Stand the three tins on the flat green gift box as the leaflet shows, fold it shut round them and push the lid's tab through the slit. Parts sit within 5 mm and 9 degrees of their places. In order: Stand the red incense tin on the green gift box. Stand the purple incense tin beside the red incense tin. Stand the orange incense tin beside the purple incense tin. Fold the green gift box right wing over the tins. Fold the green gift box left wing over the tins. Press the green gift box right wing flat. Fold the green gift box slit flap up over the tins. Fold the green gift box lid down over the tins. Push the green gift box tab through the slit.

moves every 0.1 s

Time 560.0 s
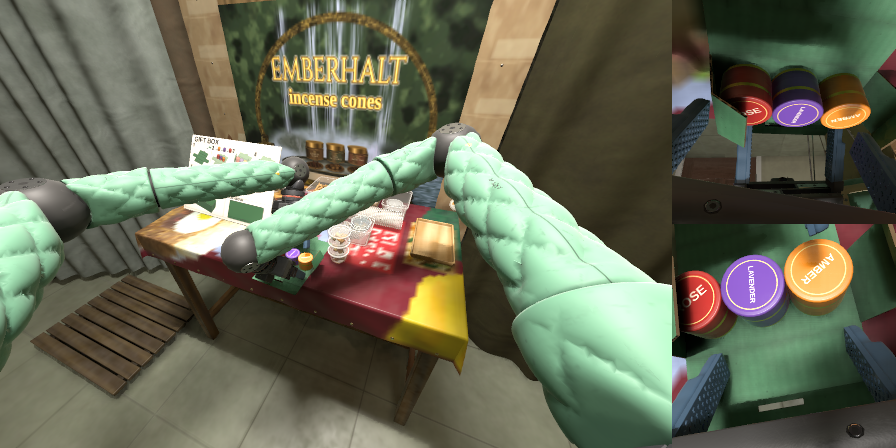C535 R465625373526580553592496460090e567540379 L466613387491583445590483460110e375553335

L502494500496501503500e514488507
L503498499496500503500e514492507
L503502498497500503500
L503501498
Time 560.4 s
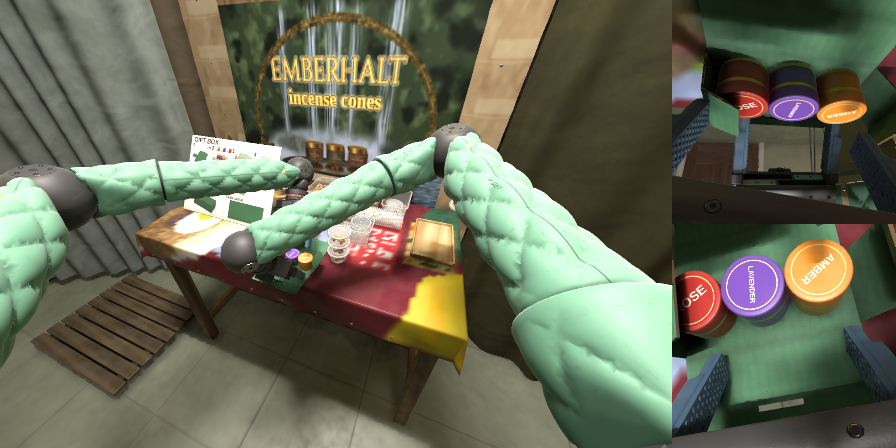C535 R465625373526580553592496460090e566541379 L467613386487580441591485460110e379548337

L502501499499501501500
hold
L501499499500500500500
hold
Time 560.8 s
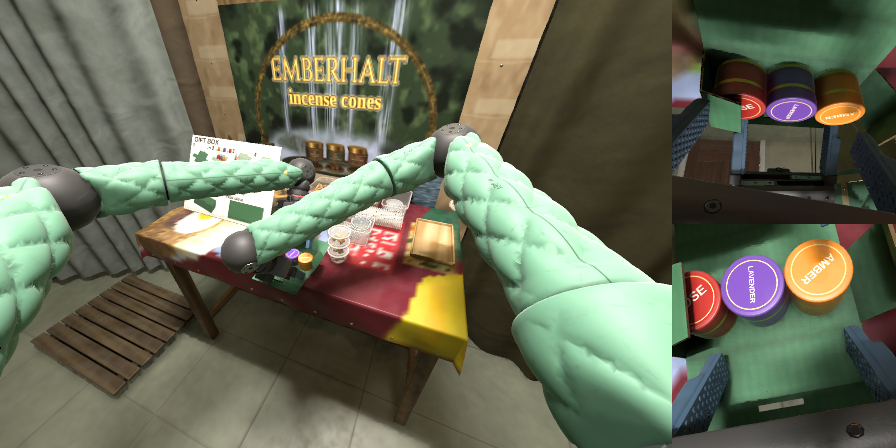C535 R465625373526581553592496460090e566541379 L467613386486579440590486460110e380548337

L500499499
hold
L499499500
L498498500499500498500
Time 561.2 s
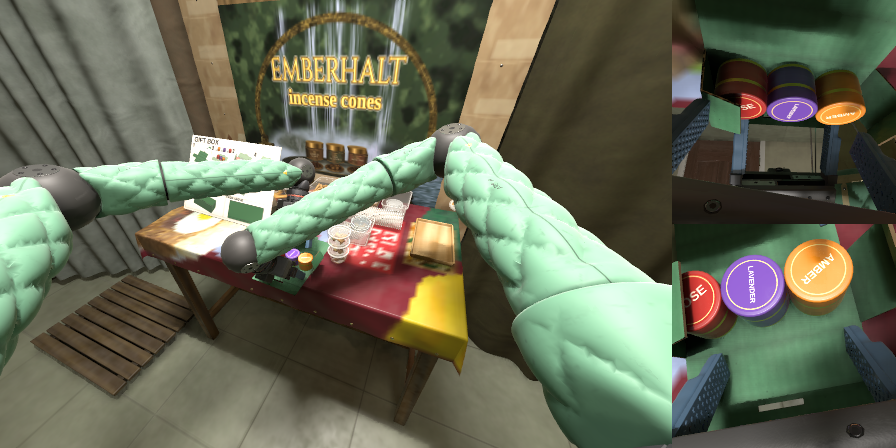C535 R465625373526581553592496460090e567541379 L467613386486579440590485460110e380548337

L497498500499500496500
L497501500499500496500
R503503499499500500460 L499504498
R507494496 L500504498499500499500
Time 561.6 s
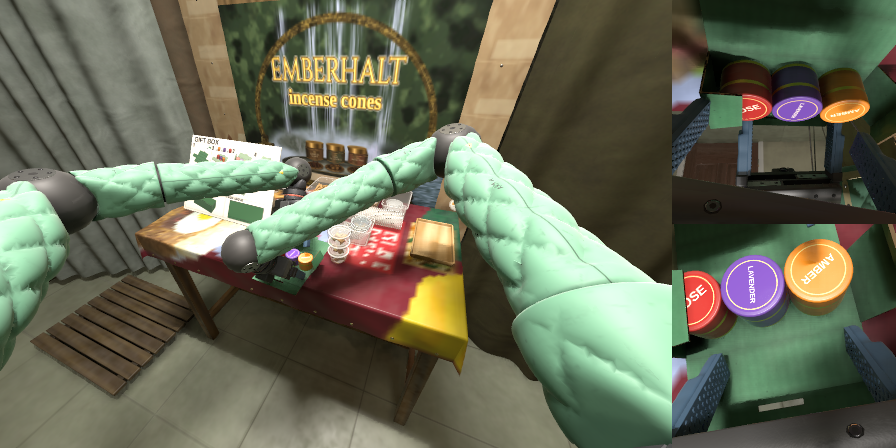C535 R465625373526581553592496460083e567541379 L466613387489579440590482460110e379549336

R514483491
R527478484e527488497
R540479477e537488495 L502503497
R547484475e541493493
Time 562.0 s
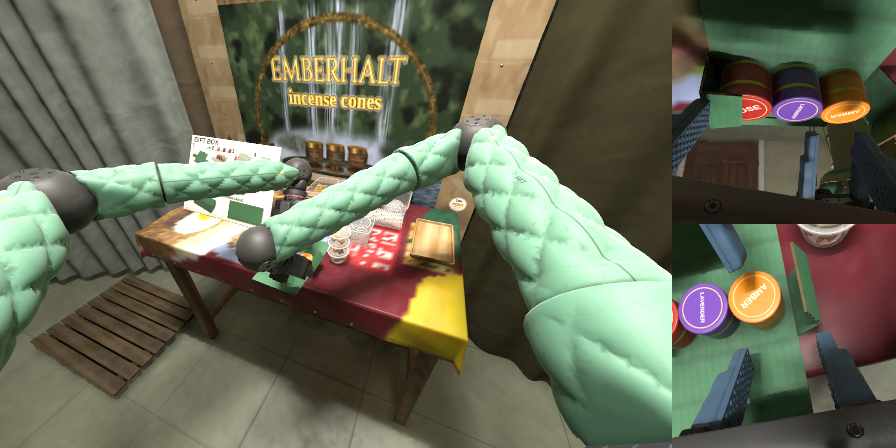C535 R478618366526581553592497461050e577536377 L466614387489579439590482460110e379549336

R547487477e544495492
R543492484e541497491
R535495494e536499491
R522498509e530501493
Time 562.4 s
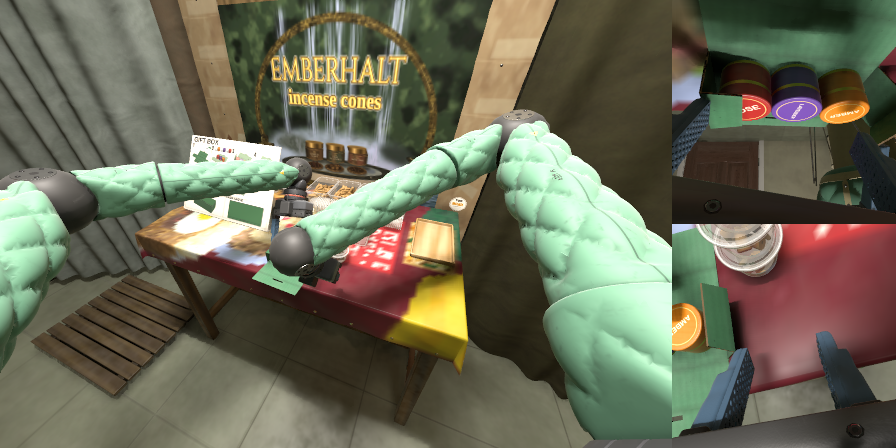C535 R493615361526581553592497461050e594533373 L466613387489579440590482460110e379549336

R509500519e520503496
R497500519e504502499
R490499513
R487498507
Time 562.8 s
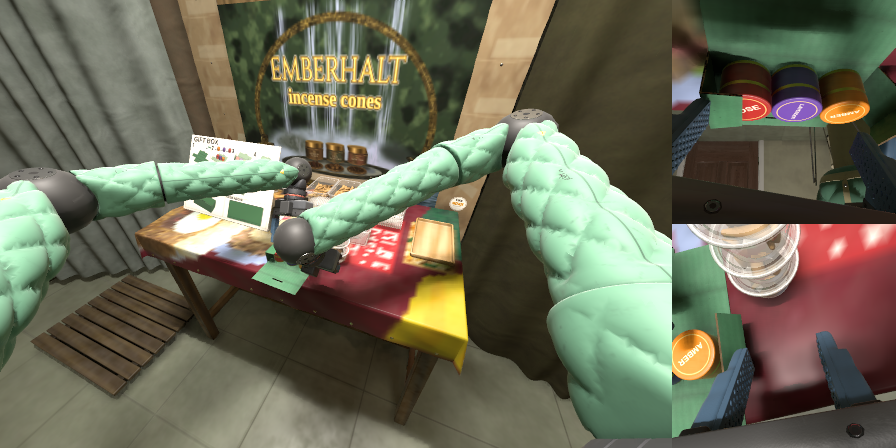C535 R493615369526581552592496460050e597533372 L466613387488579439590482460110e378549336

R488497504
R488499504
R489501504
R492502503
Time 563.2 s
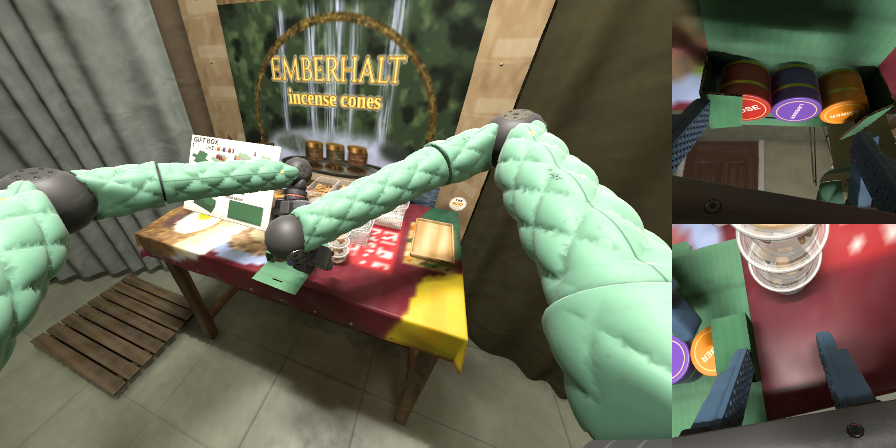C535 R489615371526581552592496460050e593533374 L466613387488579439590482460110e379549336

R495502502
hold
R499501500
hold
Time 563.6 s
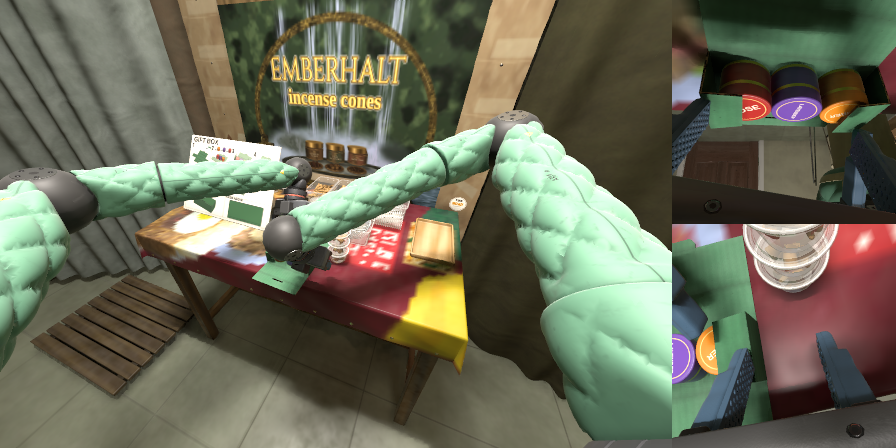C535 R488615371526581553592497461050e592534374 L466613387489579439590482460110e379549336

hold
hold
L501505497501500503500
L503507497503500508500e513494506
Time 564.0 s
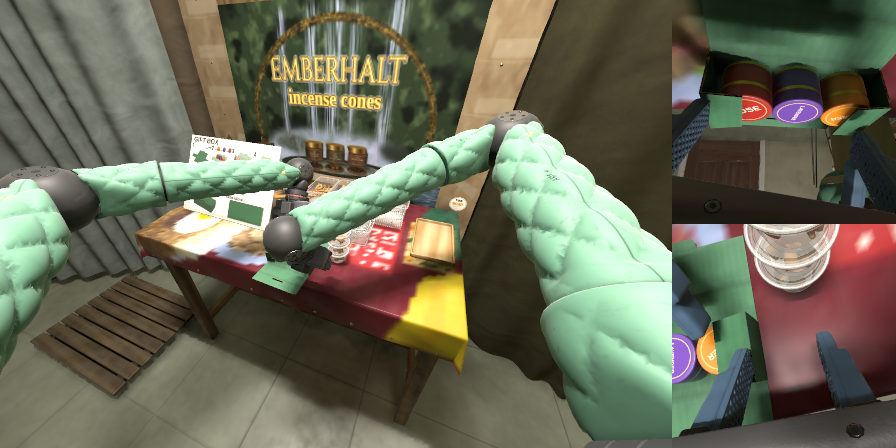C535 R488615371526581553592497461050e592534374 L466614387485579441591487460110e380549337

L504507496503500510500e517485507
L503507497503500509500e519480507
L501506497503500507500e516486506
R500499499 L499505498502500504500
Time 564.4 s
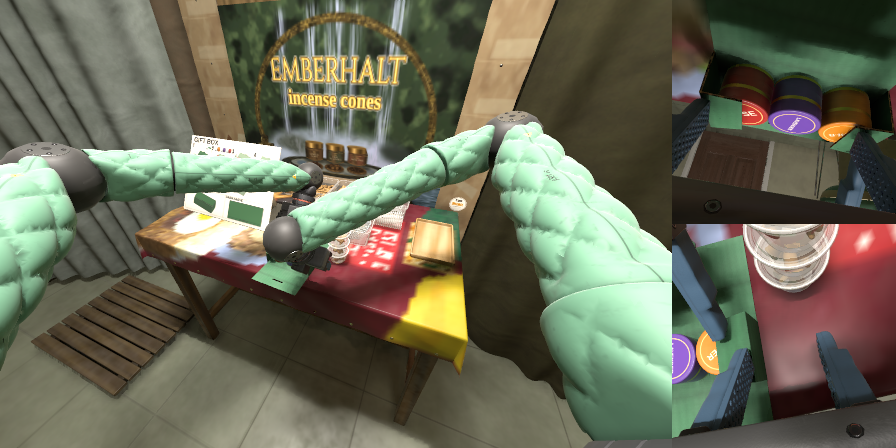C535 R488616371526581553592497461050e591534374 L467616386474579444592502460110e386540339

R498491497 L499504498
R494482494
R485485490499500501500e487495502
R475494487498500501500e476500506
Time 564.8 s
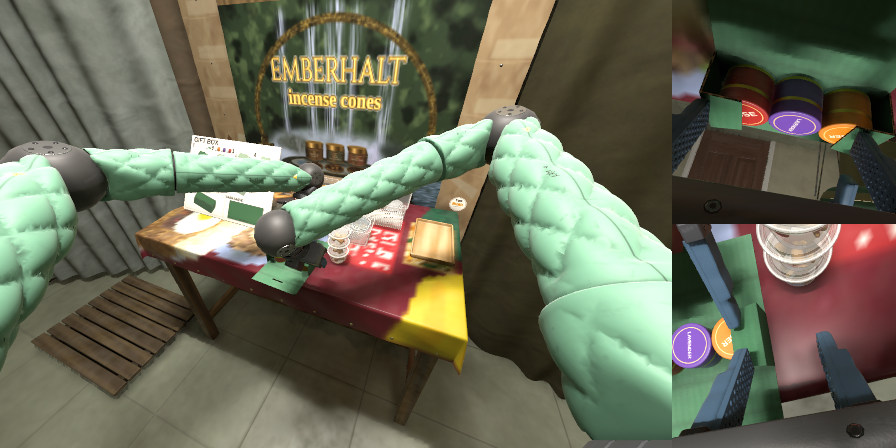C535 R484611368525582552592497461050e589531374 L467616386474579444591502460110e386539339

R466502485497500501500e464507508
R460506482497500501500e457511509
R458509482496500501500e456514508
R459511483496500502500e458516506
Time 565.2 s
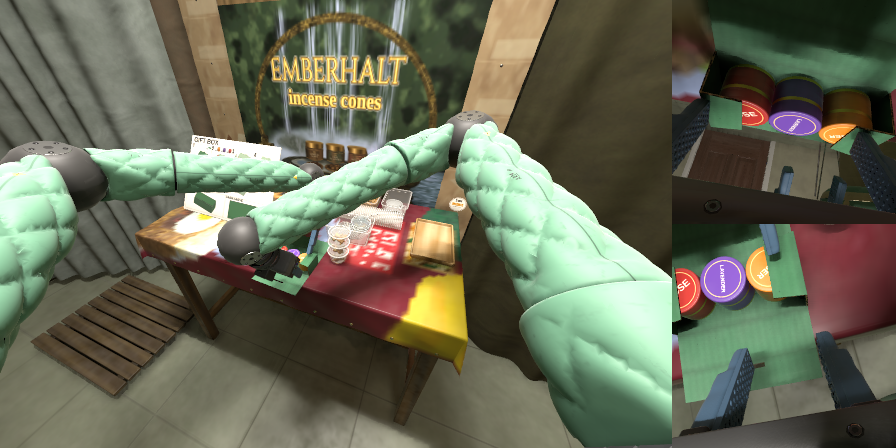C535 R469614362524584548592496461050e572534378 L467616386474579444592502460110e387539339

R465516485497500502500e465519505
R472522486497500502500e471523504
R477524488497500502500e476523503
R483522491
